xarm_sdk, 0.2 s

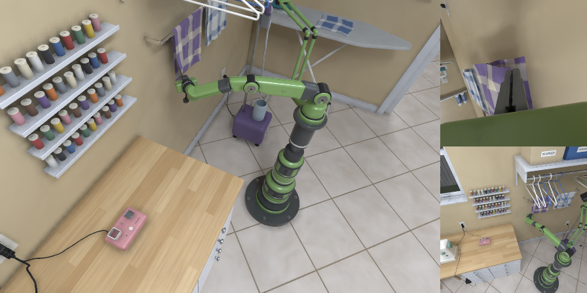R 554 -448 959, 3 -96 -29, 100 5 -5, 2. Camera 816 717 1866, -26 -56 -78, -94 35 6
arm.set_servo_cartesian([553.8, -447.9, 958.7, -169.4, 72.7, 103.1])
arm.set_gripper_position(13)

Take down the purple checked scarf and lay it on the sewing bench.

arm.set_servo_cartesian([557.2, -396.5, 974.4, -154.6, 66.8, 118.0])
arm.set_gripper_position(0)
